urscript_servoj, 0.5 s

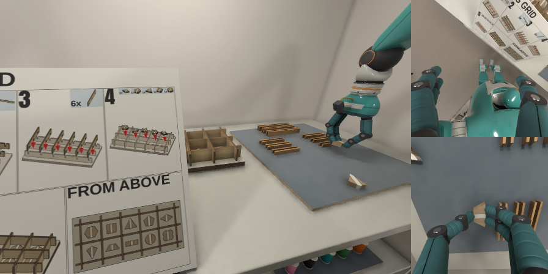R joints 37 124 -92 98 139 -33 -13, 147 -670 55, 0 0 -100, 86 -52 0, 16, tips 0 -17 146, 12 16 146, -12 16 147. L joints 120 65 -53 107 -53 115 -8, 338 154 454, 0 0 -100, 0 -100 0, 126, tips 0 75 145, 12 -74 147, -12 -74 147. Torso joints 463. Base. Head -46 25. Camera 171 -66 263, 63 -65 -42, -72 -70 0
servoj([0.6540, 2.1588, -1.6051, 1.7088, 2.4339, -0.5765, -0.2302]) # right
rq_move(223) # right
set_thumb([0.000, -0.017, 0.146]) # right
set_index([0.012, 0.016, 0.146]) # right
set_middle([-0.012, 0.016, 0.147]) # right
servoj([2.0963, 1.1423, -0.9203, 1.8700, -0.9301, 2.0084, -0.1455]) # left
rq_move(0) # left
set_thumb([0.000, 0.075, 0.145]) # left
set_index([0.012, -0.074, 0.147]) # left
set_middle([-0.012, -0.074, 0.147]) # left
set_torso([0.463])
set_base([0.000, 0.000, 0.0000])
set_head([-0.7985, 0.4376])

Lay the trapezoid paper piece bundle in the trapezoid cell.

servoj([0.6647, 2.2544, -1.4940, 1.8108, 2.3258, -0.6528, -0.2583]) # right
rq_move(253) # right
set_thumb([0.000, -0.009, 0.143]) # right
set_index([0.012, 0.011, 0.145]) # right
set_middle([-0.012, 0.010, 0.145]) # right
set_head([-0.7974, 0.4371])
